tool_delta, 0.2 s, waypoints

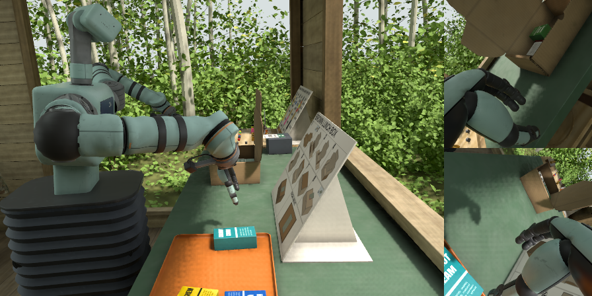R 11 314 818, 26 97 1, -2 0 100, 68, tips 13 -1 105, 17 80 105, 4 80 105. L -186 321 1586, 16 98 -6, -93 17 33, 32, tips 13 -17 105, 17 -62 106, 4 -62 105. Base. Camera 434, -1 24 97, 100 6 0

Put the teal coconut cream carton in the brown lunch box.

R502455500501500500501t500500500m500500500 L500500500t500499500i500500500m500500501 B500500500
